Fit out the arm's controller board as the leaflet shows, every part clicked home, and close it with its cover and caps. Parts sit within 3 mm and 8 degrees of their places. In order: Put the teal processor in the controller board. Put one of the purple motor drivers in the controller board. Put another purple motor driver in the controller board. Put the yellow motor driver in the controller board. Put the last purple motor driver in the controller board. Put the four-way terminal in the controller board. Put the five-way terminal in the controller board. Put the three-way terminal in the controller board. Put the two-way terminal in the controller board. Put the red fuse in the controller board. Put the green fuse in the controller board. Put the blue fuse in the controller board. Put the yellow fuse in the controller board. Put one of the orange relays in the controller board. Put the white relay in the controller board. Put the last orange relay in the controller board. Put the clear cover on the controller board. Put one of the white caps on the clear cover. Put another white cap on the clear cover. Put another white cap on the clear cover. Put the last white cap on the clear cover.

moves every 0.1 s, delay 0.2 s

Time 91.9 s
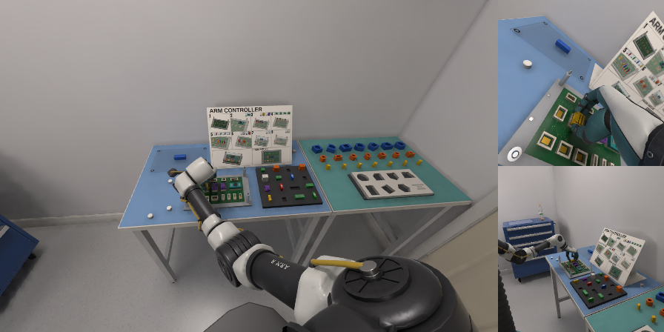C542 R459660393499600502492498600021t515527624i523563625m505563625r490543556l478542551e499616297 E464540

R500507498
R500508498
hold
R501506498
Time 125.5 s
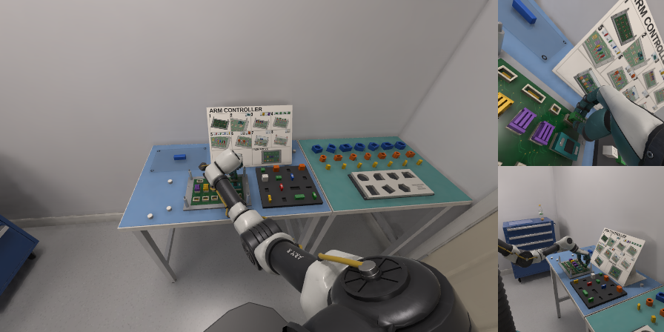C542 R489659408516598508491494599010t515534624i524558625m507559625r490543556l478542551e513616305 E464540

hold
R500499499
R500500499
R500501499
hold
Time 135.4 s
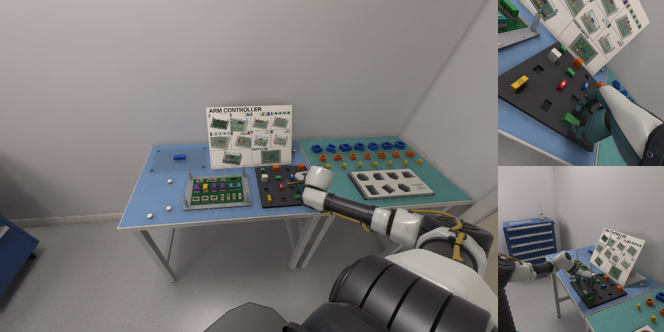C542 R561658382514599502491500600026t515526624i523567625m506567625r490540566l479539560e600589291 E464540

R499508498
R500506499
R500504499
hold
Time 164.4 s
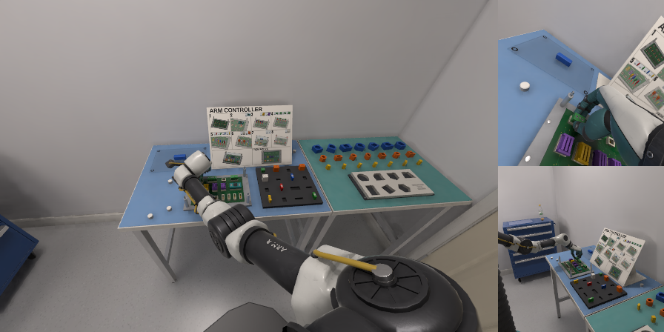C542 R450660404490599504491495599010t514534624i522558625m505559624r490543556l478542551e495604307 E464540

R500500499t503531486i499483493m500487494
R500503498
R500505498
R500506498
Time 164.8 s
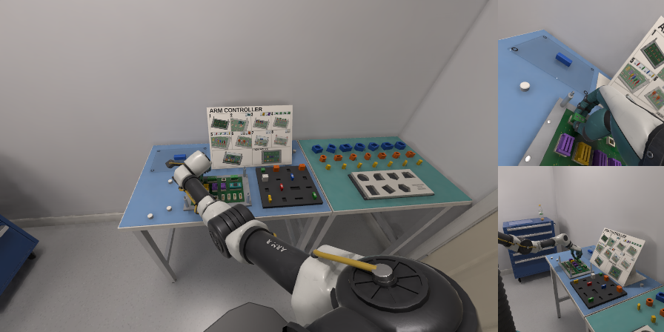C542 R450661404490599504491495600010t514534624i523558625m505559624r490543556l478542551e495603307 E464540

R500507498
R500508498t503532485
R500509498
hold
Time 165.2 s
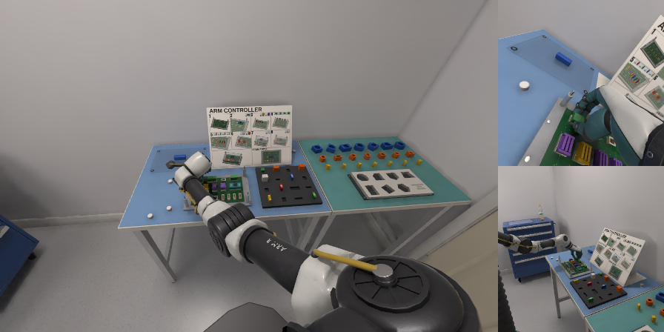C542 R450661405490599504491495599010t514533624i525557625m505558624r490543556l478542551e494603309 E464540

R500510498
hold
Rt505533486m500487494
hold
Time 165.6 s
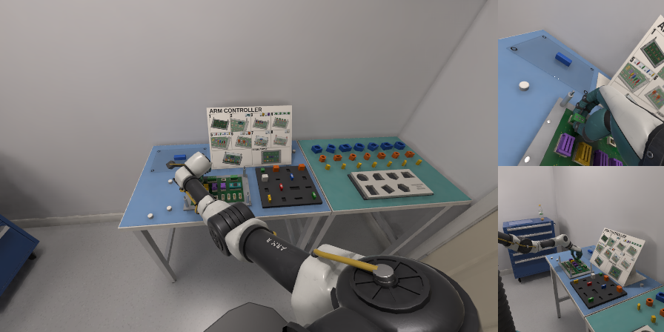C542 R450661405490599505491494599010t514532624i525557625m505558624r490543556l478542551e494603309 E464540

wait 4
R500507497
R500505497
R499502497
R499500497
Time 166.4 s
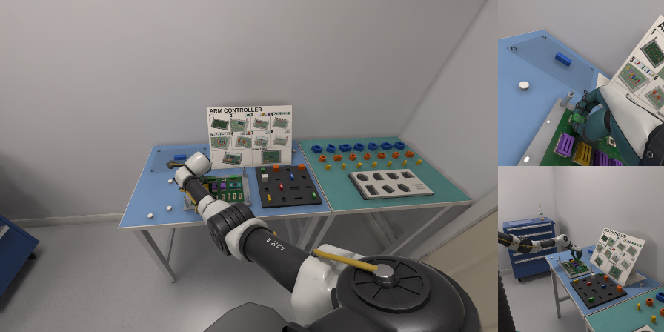C542 R450661405490599505491495599010t515532624i525556625m505558624r490543556l478542551e494603309 E464540

R500498497
R500496497
hold
hold
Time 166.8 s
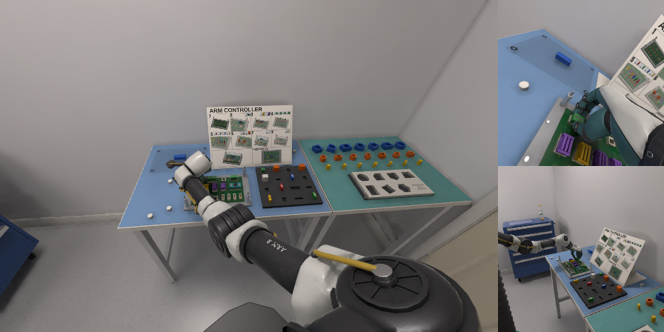C542 R450661404490599504491495600010t515533624i526557625m505558624r490543556l478542551e495603307 E464540

hold
Rt502517494i497492497m500493496
Rt500499500i500499500m500499500
Rt500498500i500502500m500502500
Rt500496500i501503500m500503500
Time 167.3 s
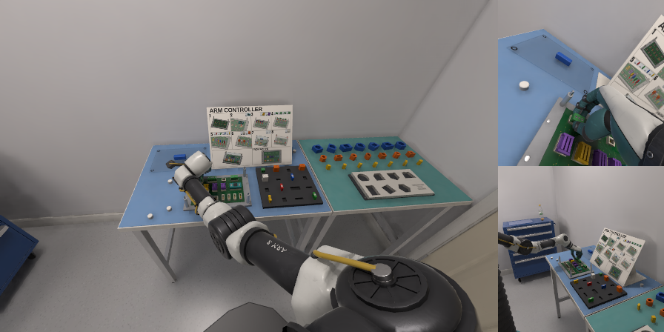C542 R450661404490599504491495600011t515533624i525558625m505559625r490543556l478542551e495604307 E464540

Rt500493500i500509500m500507500r500499502l500499501
Rt500495500i500509499m500508500r500496503l501498505
Ri498506499m501505500r500498506l500499504
Ri498501500m501501500r500499504l501498504
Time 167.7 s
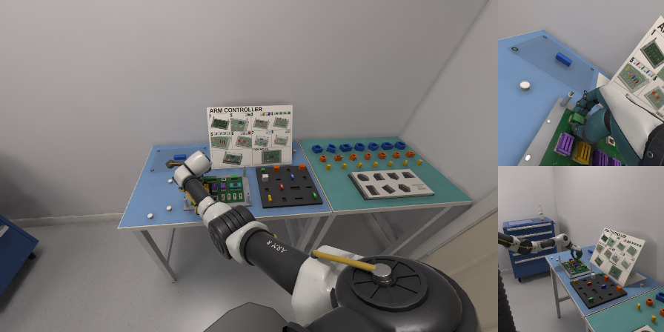C542 R450660404490599504491495599023t515527624i526564626m505564625r490542557l478541551e495604307 E464540

Rt500501500r500500503l500499504
Rr500500502l501499504
Rr500500502l500501503
Rr500500502l500500502
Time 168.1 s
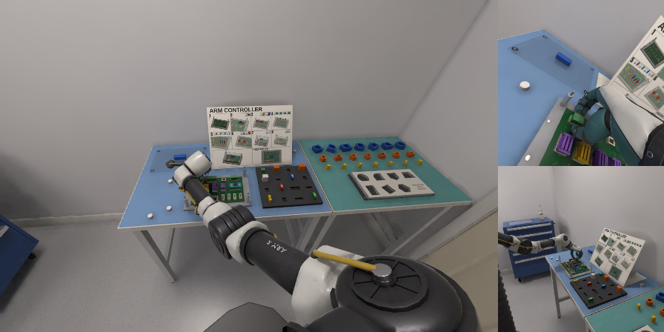C542 R450661404490599504491495599027t515526624i524568625m506567625r490540562l479539557e495604307 E464540

Rr500500502l500500501
Rr500500502
R500496499r500500502
R500493499
R500488499
R501485498
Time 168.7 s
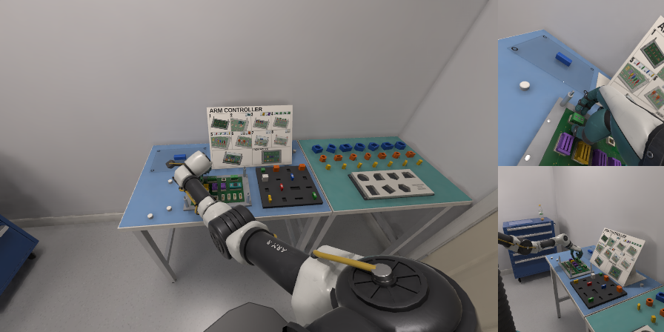C542 R450660404490599504491495599026t515526624i524567625m506567625r490540565l479539560e495604307 E464540

R502481498
R504480498
R512482497500500499500
R521487496499500498500
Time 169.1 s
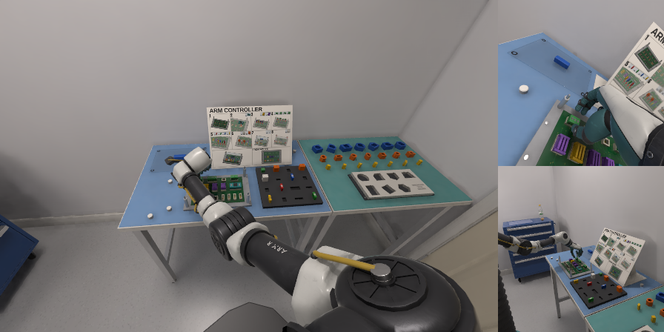C542 R451655404490599504491495599026t515526624i524567625m506567625r490540566l479539560e495605306 E464540

R530492496499500497500
R535495496499500497500
R536496495499500497500
R536496495499500497500
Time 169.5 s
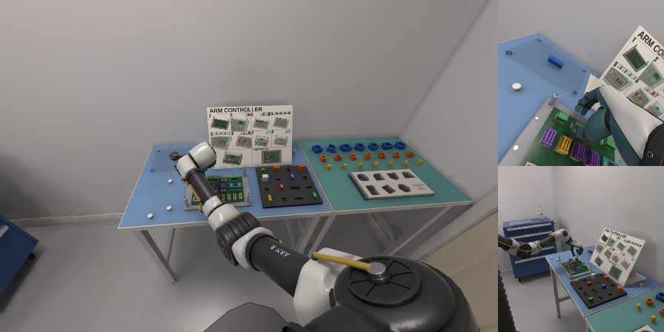C542 R458650403492600503491496600026t515527624i524567625m506567625r490540566l479539560e500610305 E464540

R535496496498500497500
R535498496498500497500
R535498496499500497500
R536499495
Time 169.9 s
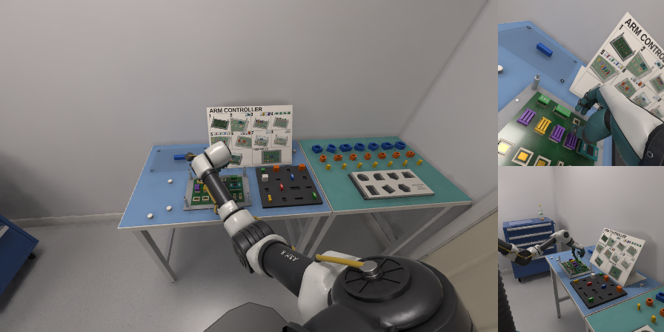C542 R473650401496600501491498600026t515527624i524567625m506567625r490540566l479539560e509616304 E464540

R536498497499500498500
R536498498
R536498499
R535499500
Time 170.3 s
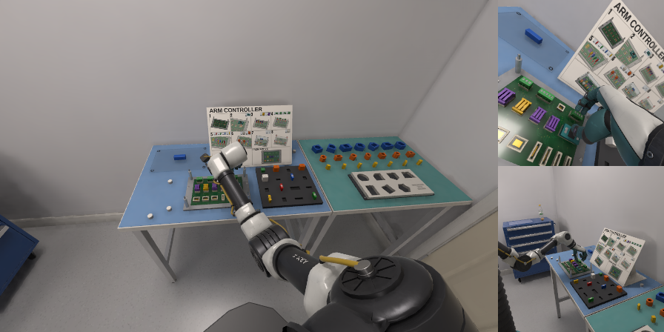C542 R488650400499600500491500600026t515527624i524567625m506567625r490540566l479539560e520620303 E464540

R534499505
R532499512
R530499519
R527499523
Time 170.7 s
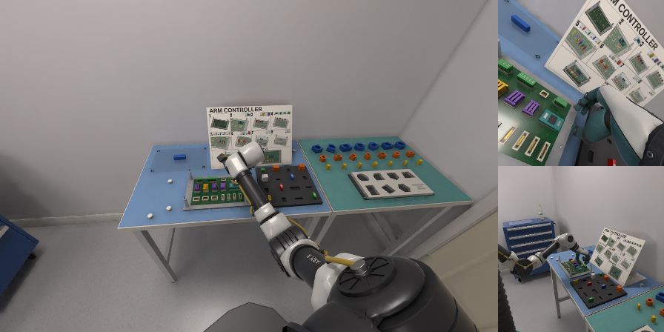C542 R502650401500600500491500600026t515527624i524567625m506567625r490540566l479539560e533621304 E464540

R525498523
R524498523501500500500
R522498520
R519497517
